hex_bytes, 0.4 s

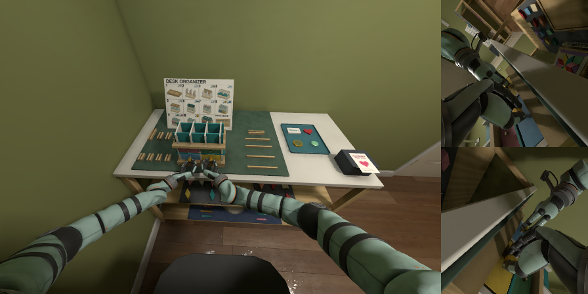R -50 570 446, 2 0 100, -100 0 2, 11, tips 13 25 104, 17 47 105, 3 50 105. L -152 574 443, 9 -6 99, -100 0 9, 8, tips 13 -29 103, 17 -46 104, 3 -52 105. Base. Camera 1430, 0 73 69, 100 0 0

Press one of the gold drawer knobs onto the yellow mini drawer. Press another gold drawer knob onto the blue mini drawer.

800800800800800800FED8008008008008008008008008007F87FC824800800800FF7800800800800800800800800800800800800
